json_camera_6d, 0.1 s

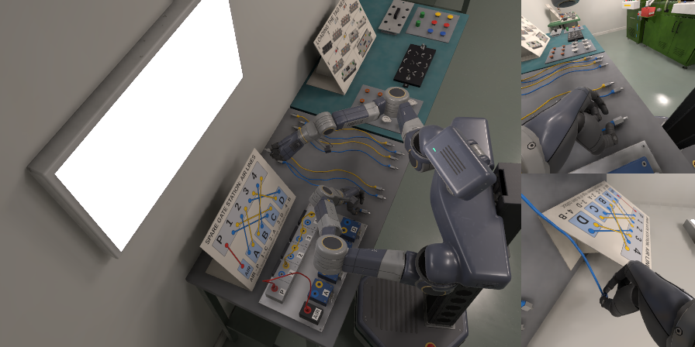R 51 -81 1821, -65 2 76, -50 74 -45, 0, tips 15 35 124, 16 56 125, 7 44 66, -10 42 59, -21 40 54. L 381 130 1806, 51 64 58, -46 77 -44, 8, tips 18 -30 106, 18 -64 108, 6 -43 74, -10 -40 66, -22 -39 60. Base. Camera 1633, -11 -55 -83
{"right": {"position": [0.051, -0.081, 1.821], "rotation": [0.572, 0.672, 0.471, -0.499, 0.740, -0.450], "gripper": 0.000, "thumb": [0.015, 0.035, 0.124], "index": [0.016, 0.056, 0.125], "middle": [0.007, 0.044, 0.066], "ring": [-0.010, 0.042, 0.059], "little": [-0.021, 0.040, 0.054]}, "left": {"position": [0.381, 0.130, 1.806], "rotation": [0.727, 0.042, -0.685, -0.463, 0.767, -0.445], "gripper": 0.008, "thumb": [0.018, -0.030, 0.106], "index": [0.018, -0.064, 0.108], "middle": [0.006, -0.043, 0.074], "ring": [-0.010, -0.040, 0.066], "little": [-0.022, -0.039, 0.060]}, "base": [0.000, 0.000, 0.000]}

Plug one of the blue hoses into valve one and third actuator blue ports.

{"right": {"position": [0.051, -0.081, 1.821], "rotation": [0.572, 0.672, 0.471, -0.499, 0.741, -0.450], "gripper": 0.000, "thumb": [0.016, 0.041, 0.122], "index": [0.017, 0.050, 0.123], "middle": [0.006, 0.044, 0.066], "ring": [-0.011, 0.042, 0.059], "little": [-0.021, 0.040, 0.053]}, "left": {"position": [0.389, 0.145, 1.820], "rotation": [0.740, 0.017, -0.672, -0.432, 0.778, -0.457], "gripper": 0.009, "thumb": [0.018, -0.030, 0.106], "index": [0.018, -0.063, 0.107], "middle": [0.006, -0.043, 0.074], "ring": [-0.010, -0.041, 0.066], "little": [-0.021, -0.039, 0.060]}, "base": [0.000, 0.000, 0.000]}
